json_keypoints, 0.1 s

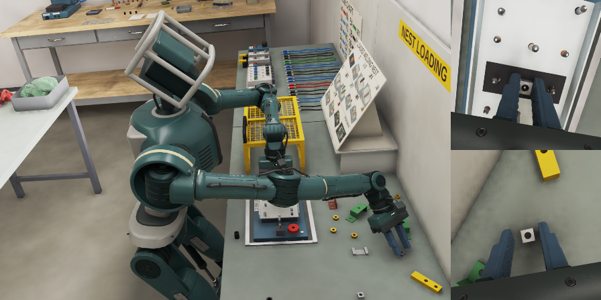R 684 -140 23, 38 -43 -82, -75 -66 0, 31. L 324 84 65, 1 -20 -98, -100 -4 0, 15. Base. Camera 381 -1114 986, -15 84 -52, 99 11 -11
{"right": {"points": [638.6, -88.1, 121.6, 703.5, -122.9, 23.4, 665.3, -156.8, 23.5]}, "left": {"points": [323.4, 108.7, 182.8, 306.4, 83.7, 65.3, 341.9, 85.2, 65.2]}, "base": [0.0, 0.0, 0.000]}

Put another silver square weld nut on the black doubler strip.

{"right": {"points": [641.0, -90.8, 115.6, 705.9, -125.6, 17.4, 667.7, -159.5, 17.5]}, "left": {"points": [323.0, 108.6, 176.8, 313.2, 83.9, 59.3, 333.2, 84.7, 59.2]}, "base": [-0.1, 0.0, 0.000]}
